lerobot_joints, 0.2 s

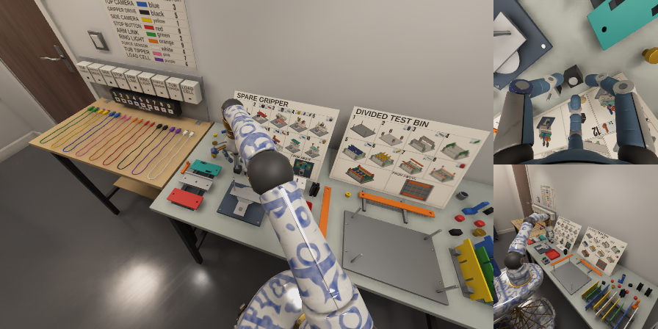R joints -47 59 -17 47 14 76 10, 535 408 859, 0 -1 -100, 91 42 0, 37, tips 0 -30 145, 22 12 145, -22 12 145. Torso joints 455. Base. Camera 15 178 1477, 63 22 -75, 33 -94 0
{"j1.pos": -47.4, "j2.pos": 59.1, "j3.pos": -16.8, "j4.pos": 46.9, "j5.pos": 14.2, "j6.pos": 75.8, "j7.pos": 10.2, "grip.pos": 26, "thumb_x.pos": 0.0, "thumb_y.pos": -29.9, "thumb_z.pos": 145.4, "index_x.pos": 21.7, "index_y.pos": 12.5, "index_z.pos": 144.9, "middle_x.pos": -21.8, "middle_y.pos": 12.5, "middle_z.pos": 144.9, "t1.pos": 455.0, "forward.pos": 0.0, "left.pos": 0.0, "turn_left.pos": 0.0}

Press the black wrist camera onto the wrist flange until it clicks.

{"j1.pos": -47.4, "j2.pos": 59.1, "j3.pos": -16.7, "j4.pos": 47.1, "j5.pos": 14.2, "j6.pos": 75.2, "j7.pos": 10.0, "grip.pos": 33, "thumb_x.pos": 0.0, "thumb_y.pos": -32.4, "thumb_z.pos": 146.4, "index_x.pos": 27.5, "index_y.pos": 15.8, "index_z.pos": 146.2, "middle_x.pos": -27.5, "middle_y.pos": 15.7, "middle_z.pos": 146.2, "t1.pos": 455.0, "forward.pos": 0.1, "left.pos": 0.1, "turn_left.pos": 0.0}
